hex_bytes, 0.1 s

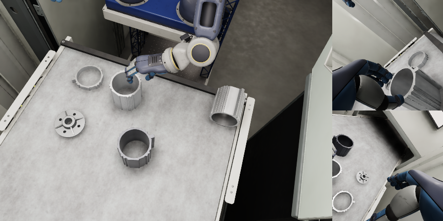R -208 429 529, 0 100 0, -32 0 -95, 81, tips 13 -10 103, 18 89 104, 3 90 105, -11 90 102. L -34 632 408, -31 95 -1, 95 31 2, 37, tips 13 -15 104, 18 -64 105, 3 -65 105, -10 -65 102. Camera 775, 6 90 42, 100 -7 0

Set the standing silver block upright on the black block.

8008008008008008000008008008008008008008008008008008008008008008008008008008A6800800800800800800800800800800800800
